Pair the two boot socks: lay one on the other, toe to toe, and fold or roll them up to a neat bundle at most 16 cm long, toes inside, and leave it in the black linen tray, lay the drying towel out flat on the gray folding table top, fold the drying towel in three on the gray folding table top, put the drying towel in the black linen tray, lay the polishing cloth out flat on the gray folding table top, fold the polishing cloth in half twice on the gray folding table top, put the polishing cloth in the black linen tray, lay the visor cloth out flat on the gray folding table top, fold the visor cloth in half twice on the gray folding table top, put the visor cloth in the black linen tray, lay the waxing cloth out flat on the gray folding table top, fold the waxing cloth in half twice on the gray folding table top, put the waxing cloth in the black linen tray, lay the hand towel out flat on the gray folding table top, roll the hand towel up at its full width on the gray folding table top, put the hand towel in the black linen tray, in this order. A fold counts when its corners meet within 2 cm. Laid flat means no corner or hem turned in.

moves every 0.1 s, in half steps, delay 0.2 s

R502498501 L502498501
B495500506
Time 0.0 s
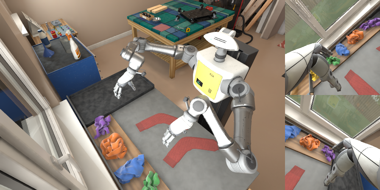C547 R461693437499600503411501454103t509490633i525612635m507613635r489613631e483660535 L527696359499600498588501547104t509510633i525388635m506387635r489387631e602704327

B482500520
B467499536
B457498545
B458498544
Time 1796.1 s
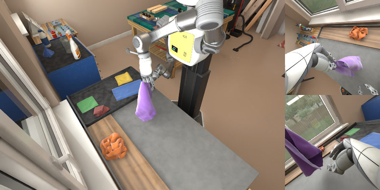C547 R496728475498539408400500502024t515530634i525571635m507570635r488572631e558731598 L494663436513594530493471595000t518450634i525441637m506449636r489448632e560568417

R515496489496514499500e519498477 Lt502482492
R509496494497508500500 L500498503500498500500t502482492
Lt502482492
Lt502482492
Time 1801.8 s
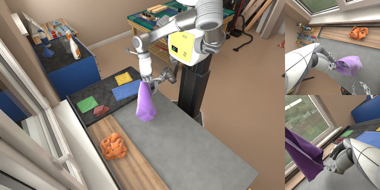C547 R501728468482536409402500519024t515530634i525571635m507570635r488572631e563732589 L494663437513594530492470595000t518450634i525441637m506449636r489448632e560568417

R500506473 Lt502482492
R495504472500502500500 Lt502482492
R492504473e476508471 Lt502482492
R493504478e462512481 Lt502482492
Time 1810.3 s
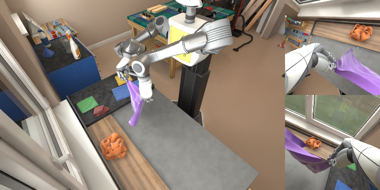C547 R459685463510598485417499444000t518546634i526553635m506551635r488552631e443682558 L492676411510588547491454588000t519450634i525441637m506449636r489448632e567582401

R488480496519498511500t502520492e480426483 L501508496t502482492
R494484498513498509500t502520492e488446486 L500506497502500501500t502482492
R497490500507498505500t502520492 Lt502482492
Rt502520492 Lt502482492
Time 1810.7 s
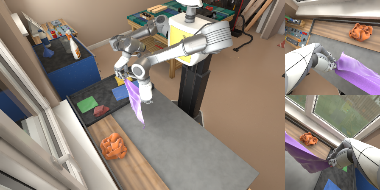C547 R455681463500600500419500441000t518546634i526553636m506551635r488552631e437664554 L491678410510587549490452587000t519450634i525441637m506449636r489448632e567583400

Rt502520492 Lt502482492
Rt502520492 Lt502482492
Rt502520492 Lt502482492
Rt502520492 Lt502482492
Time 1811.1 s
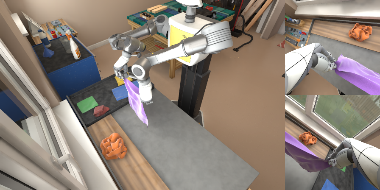C547 R455681463499600502419500441000t518546634i526553636m506551635r488552631e437661553 L491678410509586549490451587000t519450634i525441637m506449636r489448632e567584399

Rt502520492 Lt502482492
Rt502520492 Lt502482492
Rt502520492 Lt502482492
Rt502520492 Lt502482492
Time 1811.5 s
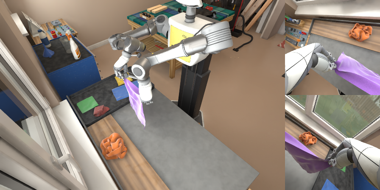C547 R455681463499600502419500441000t518546634i526553636m506551635r488552631e437661553 L491678410509586549490451587000t519450634i525441637m506449636r489448632e567584399

Rt502520492 Lt502482492
Rt502520492 Lt502482492
Rt502520492 Lt502482492
Rt502520492 Lt502482492
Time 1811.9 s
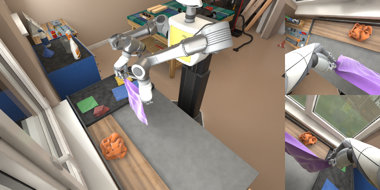C547 R455681463499600502419500441000t518546634i526553636m506551635r488552631e437661553 L491678410509586549490451587000t519450634i525441637m506449636r489448632e567584399

Rt502520492 Lt502482492
Rt502520492 Lt502482492
Rt502520492 Lt502482492
Rt502520492 Lt502482492
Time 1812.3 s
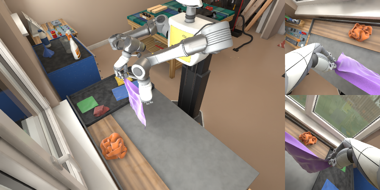C547 R455681463499600502419500441000t518546634i526553636m506551635r488552631e437661553 L491678410509586549490451587000t519450634i525441637m506449636r489448632e567584399

Rt502520492 Lt502482492
Rt502520492 Lt502482492
Rt502520492 Lt502482492
Rt502520492 Lt502482492
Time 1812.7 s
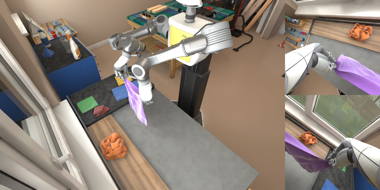C547 R455681463499600502419500441000t518546634i526553636m506551635r488552631e437661553 L491678410509586549490451587000t519450634i525441637m506449636r489448632e567584399

Rt502520492 Lt502482492
Rt502520492 Lt502482492
Rt502520492 Lt502482492
Rt502520492 Lt502482492
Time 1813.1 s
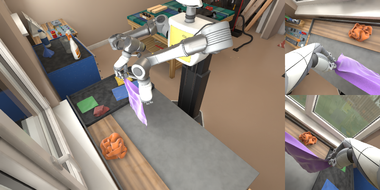C547 R455681463499600502419500441000t518546634i526553636m506551635r488552631e437661553 L491678410509586549490451587000t519450634i525441637m506449636r489448632e567584399

Rt502520492 Lt502482492
Rt502520492 Lt502482492
Rt502520492 Lt502482492
Rt502520492 Lt502482492
Rt502520492 Lt502482492 B494504500
Rt502520492 Lt502482492 B484510500
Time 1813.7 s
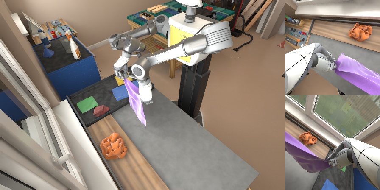C547 R455681463499600502419500441000t518546634i526553636m506551635r488552631e437661553 L491678410509586549490451587000t519450634i525441637m506449636r489448632e567584399

Rt502520492 Lt502482492 B473518500
R516492501500500503500t502520492 Lt502482492 B463524500
Rt502520492 Lt502482492 B455529500
Rt502520492 Lt502482492 B449533500
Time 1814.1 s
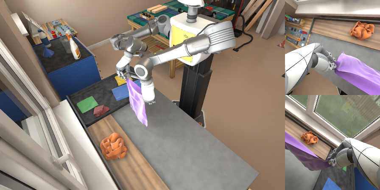C547 R461681463500600501419501441000t518546634i526553636m506551635r488552631e444661553 L497678410510586549490451587000t519450634i525441637m506449636r489448632e574583400

Rt502520492 Lt502482492 B447535500
R497500500t502520492 Lt502482492 B447534500
Rt502520492 Lt502482492 B450532501
Rt502520492 Lt502482492 B455529501
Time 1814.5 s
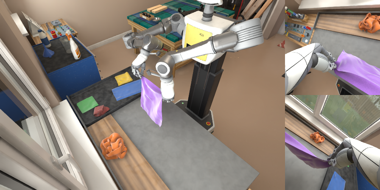C547 R487681465499600502419500441000t518546634i526553636m506551635r488552631e468661554 L524678412509586549490451587000t519450634i525441637m506449636r489448632e599583401

Rt502520492 Lt502482492 B464524500
Rt502520492 Lt502482492 B474517500
R493502503t502520492 Lt502482492 B485510500
Rt502520492 Lt502482492
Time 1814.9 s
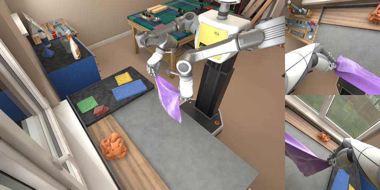C547 R510680465498600502419500441000t518546634i526553636m506551635r488552631e491661555 L547678412509586550490451587000t519450634i525441637m506449636r489448632e621584402

Rt502520492 Lt502482492
Rt502520492 Lt502482492
Rt502520492 Lt502482492
Rt502520492 Lt502482492
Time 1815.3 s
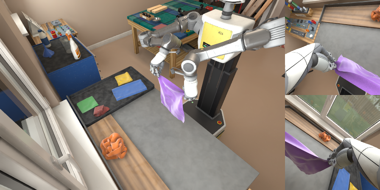C547 R513681466499600502419500441000t518546634i526553636m506551635r488552631e495661556 L550678413509586550490451587000t519450634i525441637m506449636r489448632e625584402

Rt502520492 Lt502482492
Rt502520492 Lt502482492
Rt502520492 Lt502482492
Rt502520492 L499500502t502482492
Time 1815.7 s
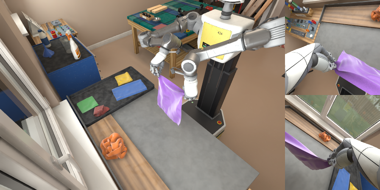C547 R514681466499600502419500441000t518546634i526553636m506551635r488552631e495661556 L551678413509586549490451587000t519450634i525441637m506449636r489448632e626583402

Rt502520492 Lt502482492
Rt502520492 Lt502482492
Rt502520492 Lt502482492
Rt502520492 Lt502482492
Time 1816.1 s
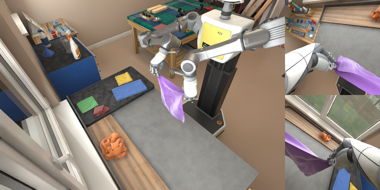C547 R513681466499600502419500441000t518546634i526553636m506551635r488552631e495661556 L550678413509586550490451587000t519450634i525441637m506449636r489448632e626584402

R497498500t502520492 L497498500t502482492
R488500496t502520492e497488505 L488498496497502500500t502482492
R476500493t502520492e493474510 L476500493496504499500t502482492
R464498489t502520492e492470511 L463500486493504500500t502482492
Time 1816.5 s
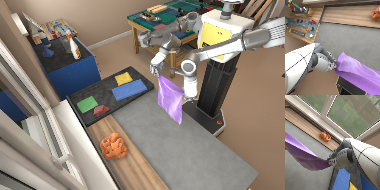C547 R513681466499600502419500441000t518546634i526553636m506551635r488552631e495661556 L550678413509586549490451587000t519450634i525441637m506449636r489448632e625584402

R455500483t502520492 L457502482493504500500t502482492
R453502479t502520492 L453502479493506500500t502482492
R455502478t502520492 L453502479492506501500t502482492
R453502479t502520492 L455502481492506501500t502482492
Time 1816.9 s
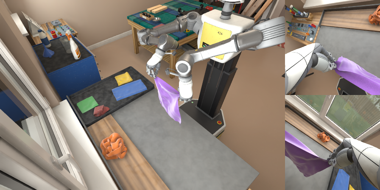C547 R506681463499600502419500441000t518546634i526553636m506551635r488552631e494656557 L543678409511588546492455589000t519450634i525441637m506449636r489448632e619586404

R452502481t502520492 L457502482492506501500t502482492
R452504481t502520492 L455504483492506501500t502482492
R452504481t502520492e500494493 L455506483490506500500t502482492e451522521
R452504481t502520492 L455504483490506500500t502482492
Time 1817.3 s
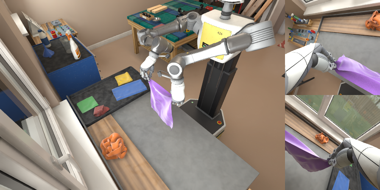C547 R496682458499600502419501441000t518546634i526553636m506551635r488552631e494655556 L532679405513590541497459591000t518450634i526441637m506449636r489448632e611589406

R453502484t502520492 L457504482492506501500t502482492
R455504483t502520492e505512482 L458504483492504501500t502482492
R457506482t502520492 L458506483490506500500t502482492
R455506481t502520492 L458504483489508502500t502481492
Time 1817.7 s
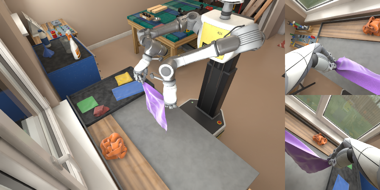C547 R486683453499600502419501441000t518546634i526554636m506551635r488552631e494654555 L522681401515593535501465594000t518450634i526441637m506449636r489448632e602593410

R454506482t502520492 L460506484488508504500t502481492
R454510482t502520492 L460506484488508504500t502481492
R455512481t502520492 L460510484486508502500t502481492
R455510481t502520492 L460512484486508502500t502481492e458536529
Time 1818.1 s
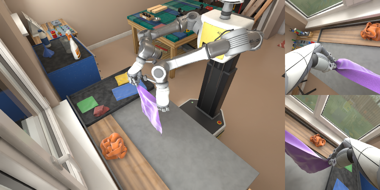C547 R476685449499600502419501441000t518546634i526554636m506551635r488552631e495655551 L513682396516595527505471596000t518450634i526441637m506449636r489448632e594598414

R455510481t502520492 L460512484488508504500t502481492
R455512481t502520492 L459512486488508504500t502481492
R455512481t502520492 L460514487486508502500t502481492
R454512482t502520492 L462514485486508502500t502481492
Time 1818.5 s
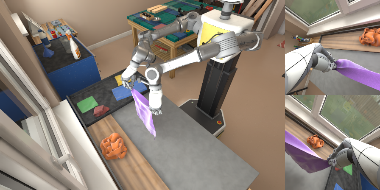C547 R466688444499600502419501441000t518546634i526554636m506551635r488552631e496655547 L504685393517597518511480597000t518450634i526441637m506449636r489448632e587604419

R460510484t502520492 L465512487488508504500t502481492
R469508488t502520492 L475510490490506503500t502481492
R481504492t502520492 L485506494493506503500t502481492
R492500497t502520492 Lt502481492
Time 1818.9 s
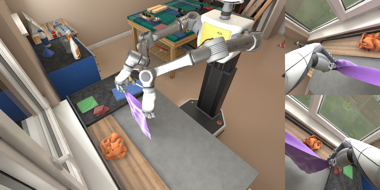C547 R457691440499600502419501441000t518546634i526554636m506551635r488552631e498655541 L495688389517598509517488598000t518450634i526441637m506449636r489448632e580613424

Rt502520492 L503498500t502481492
Rt502520492 Lt502481492
Rt502520492 Lt502481492
Rt502520492 Lt502481492
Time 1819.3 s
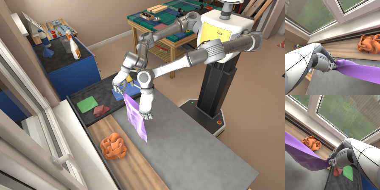C547 R454692438499600502419500441000t518546634i526554636m506551635r488552631e499655539 L492689389516598506520491598000t518450634i526441637m506449636r489448632e578615425

Rt502520492 Lt502481492
Rt502520492 Lt502481492
Rt502520492 Lt502481492
Rt502520492 Lt502481492
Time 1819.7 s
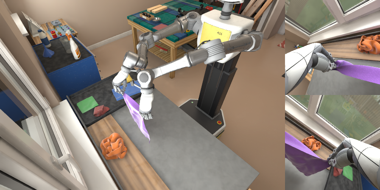C547 R454692438499600502419500441000t518546634i526554636m506551635r488552631e499655539 L492689388516599506520491598000t518450634i526441637m506449636r489448632e578615425

Rt502520492 Lt502481492
Rt502520492 Lt502481492
Rt502520492 Lt502481492
Rt502520492 Lt502481492
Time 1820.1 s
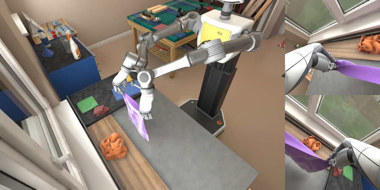C547 R454692438499600502419500441000t518546634i526554636m506551635r488552631e499655539 L492689388516599506520491598000t518450634i526441637m506449636r489448632e578615425

Rt502520492 Lt502481492
Rt502520492 Lt502481492
Rt502520492 Lt502481492
Rt502520492 Lt502481492
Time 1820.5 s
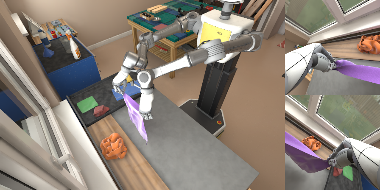C547 R454692438499600502419500441000t518546634i526554636m506551635r488552631e499655539 L492689388516599506520491598000t518450634i526441637m506449636r489448632e578615425

Rt502520492 Lt502481492
Rt502520492 Lt502481492
Rt502520492 Lt502481492
Rt502520492 Lt502481492
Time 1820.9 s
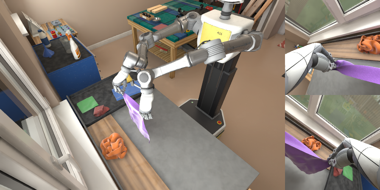C547 R454692438499600502419500441000t518546634i526554636m506551635r488552631e499655539 L492689388516599506520491598000t518450634i526441637m506449636r489448632e578615425

Rt502520492 Lt502481492
Rt502520492 Lt502481492
Rt502520492 Lt502481492
Rt502520492 Lt502481492
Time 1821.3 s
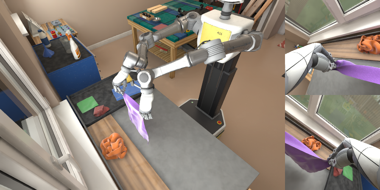C547 R454692438499600502419500441000t518546634i526554636m506551635r488552631e499655539 L492689388516599506520491598000t518450634i526441637m506449636r489448632e578615425

Rt502520492 Lt502481492
Rt502520492 Lt502481492
Rt502520492 Lt502481492
Rt502520492 Lt502481492
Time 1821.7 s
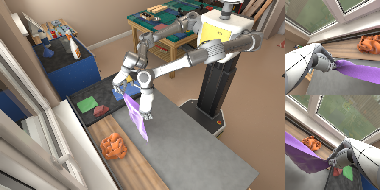C547 R454692438499600502419500441000t518546634i526554636m506551635r488552631e499655539 L492689388516599506520491598000t518450634i526441637m506449636r489448632e578615425

Rt502520492 Lt502481492
Rt502520492 Lt502481492
Rt502520492 Lt502481492
Rt502520492 Lt502481492
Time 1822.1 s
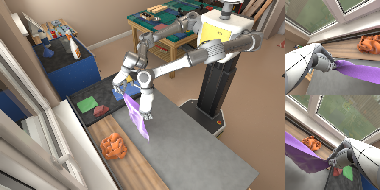C547 R454692438499600502419500441000t518546634i526554636m506551635r488552631e499655539 L492689388516599506520491598000t518450634i526441637m506449636r489448632e578615425

Rt502520492 Lt502481492
Rt502520492 Lt502481492
Rt502520492 Lt502481492
Rt502520492 Lt502481492
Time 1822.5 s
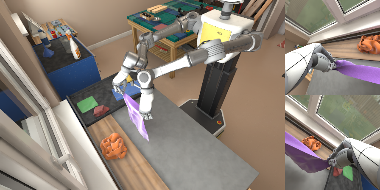C547 R454692438499600502419500441000t518546634i526554636m506551635r488552631e499655539 L492689388516599506520491598000t518450634i526441637m506449636r489448632e578615425

Rt502520492 Lt502481492
Rt502520492 Lt502481492
Rt502520492 Lt502481492
Rt502520492 Lt502481492
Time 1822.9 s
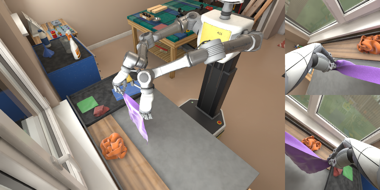C547 R454692438499600502419500441000t518546634i526554636m506551635r488552631e499655539 L492689388516599506520491598000t518450634i526441637m506449636r489448632e578615425

Rt502520492 Lt502481492
Rt502520492 Lt502481492
Rt502520492 Lt502481492
Rt502520492 L504502501t502481492
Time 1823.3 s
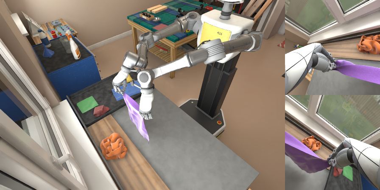C547 R454692438499600502419500441000t518546634i526554636m506551635r488552631e499655539 L492689388516599506520491598000t518450634i526441637m506449636r489448632e578615425

R503500502t502520492 L503512502500498500500t502481492
R506502502t502520492 L505524503503496500500t502481492
R511506505t502520492 L505536506506496499500t502481492e484540513
R516512509t502520492 L507546507507496497500t502481492
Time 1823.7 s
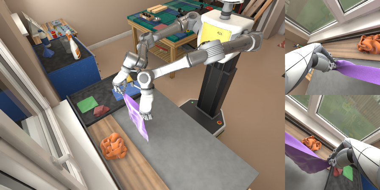C547 R454692438499600502419500441000t518546634i526554636m506551635r488552631e499655539 L492691389516598507519490598000t518450634i526441637m506449636r489448632e578616425

R520520514t502520492e499510509 L515548510508494499500t502481492
R523526516t502520492 L521546512507492500500t502481492
R531532519t502520492 L527544514508490499500t502481492
R538538522t502520492 L530542516510490500500t502481492
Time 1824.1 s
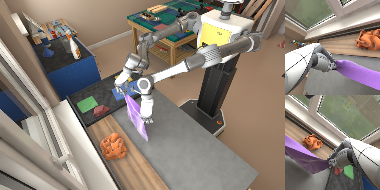C547 R457695440499600502419500441000t518546634i526554636m506551635r488552631e498657542 L493701390517598513515485598000t518450634i526441637m506449636r489448632e576622426

R539534525t502520492 L533534519510490500500t502481492
R540528526500500500500t502520492 L538528522510490500500t502481492
R542522527499500502500t502520492 L540520523510490500500t502481492e510496485
R544518528498500503500t502520492 L539514525510490500500t502482492
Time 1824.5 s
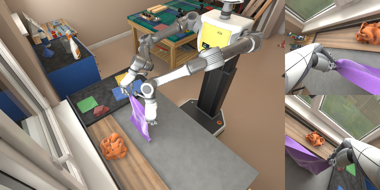C547 R464703445498600501419499441000t518546634i526554636m506551635r488552631e498663548 L499710394516597521507478597000t518450634i526441637m506449636r489448632e578623422

R544518531t502520492 L540512526510490500500t502482492
R544518531500498503500t502520492 L540514526508490499500t502482492
R543516530499498504500t502520492e501516530 L540516523508490499500t502482492
R543518530498500503500t502520492 L540518523510490500500t502482492
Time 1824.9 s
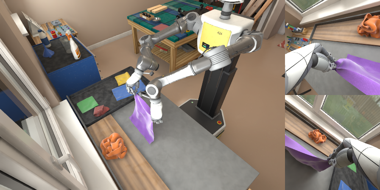C547 R472707451496600500419497441000t518546634i526553636m506551635r488552631e498669556 L507714400514595528500471596000t518450634i526441637m506449636r489448632e582620418

R539524528497500505500t502520492 L537520524509490501500t502482492
R538528526497500505500t502520492 L534524521507490500500t502482492
R538532526497500505500t502520492 L534526521506490499500t502482492e503508495
R536534525495500507500t502520492 L532528520507490500500t502482492
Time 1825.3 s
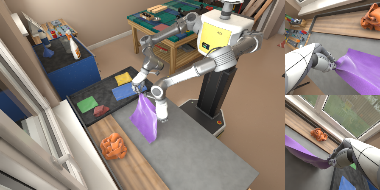C547 R480712457492600497420492441000t518546634i526553636m506551635r488552631e498673563 L514718405511593535493466594000t518450634i526441637m506449636r489448632e587618413

R536536525495500507500t502520492 L533528519507492500500t502482492
R536538525495500507500t502520492e516528526 L536530518507492500500t502482492
R536538525495500507500t502520492 L535530520506490502500t502482492
R534538524495500507500t502520492 L532530520506490502500t502482492
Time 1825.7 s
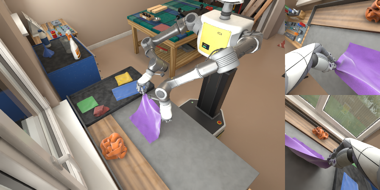C547 R487720462488599494420486441000t518546634i526553635m506551635r488552631e501681569 L520725409509591540487461591000t518450634i526441637m506449636r489448632e589618411

R536540525495500507500t502520492 L532530520506492499500t502482492
R534538524495500507500t502521492 L531530519506492499500t502482492
R534538524495500507500t502521492 L532530520507490500500t502482492
R535538523495500507500t502520492 L534530521506490502500t502482492
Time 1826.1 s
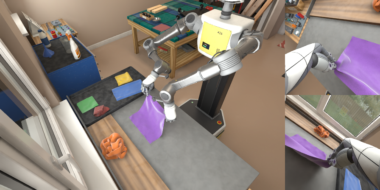C547 R494728468482598490421480442000t518546634i526553635m506551635r488552631e505688575 L527731413506590544481458589000t519450634i526441637m506449636r489448632e591620408

R535536523495500507500t502520491e519528521 L537530521505492503500t502482492e505512493
R536536525495500507500t502520491 L534528521503492502500t502482492
R535536527494500508500t502520492 L534526521503492502500t502482492
R533538526494500508500t502521492 L534528521503492502500t502482492
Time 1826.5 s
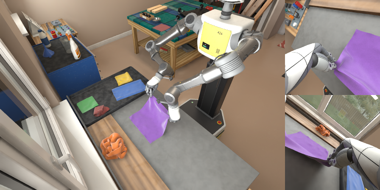C547 R501736472478597487422474443000t518546634i526553636m506551635r488552631e510695581 L533738418501588548476454585000t519450634i526441637m506449636r489448632e593622406

R534538524495500507500t502521492 L534528521503492502500t502482492
R534538524495500507500t502521492e522524521 L534526521503492502500t502482492
R534538524495500507500t502520491 L535526520502490504500t502482492
R534538524495498507500t502520491 L534528521504490505500t502482492
